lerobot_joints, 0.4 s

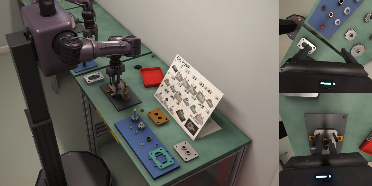R joints 79 3 -112 84 -66 -9 76, 392 43 50, -1 0 -100, 99 10 -1, 21. L joints 115 78 -130 119 -74 -4 75, 370 354 171, 0 0 -100, 81 58 0, 110. Torso joints 895. Base. Camera -247 -1406 1256, 37 68 -63, 87 -49 0
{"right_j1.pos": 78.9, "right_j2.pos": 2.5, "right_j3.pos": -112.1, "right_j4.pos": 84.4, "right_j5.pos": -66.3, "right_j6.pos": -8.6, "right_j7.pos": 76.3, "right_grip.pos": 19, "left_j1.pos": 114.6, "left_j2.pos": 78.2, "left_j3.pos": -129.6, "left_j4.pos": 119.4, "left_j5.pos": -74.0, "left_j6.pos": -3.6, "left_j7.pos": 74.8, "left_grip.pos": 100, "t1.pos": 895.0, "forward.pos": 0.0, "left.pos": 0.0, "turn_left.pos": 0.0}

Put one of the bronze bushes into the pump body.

{"right_j1.pos": 78.9, "right_j2.pos": 2.8, "right_j3.pos": -112.1, "right_j4.pos": 84.8, "right_j5.pos": -66.3, "right_j6.pos": -8.7, "right_j7.pos": 76.3, "right_grip.pos": 0, "left_j1.pos": 114.6, "left_j2.pos": 78.2, "left_j3.pos": -129.6, "left_j4.pos": 119.4, "left_j5.pos": -74.0, "left_j6.pos": -3.6, "left_j7.pos": 74.8, "left_grip.pos": 100, "t1.pos": 895.0, "forward.pos": -0.2, "left.pos": 0.0, "turn_left.pos": 0.0}
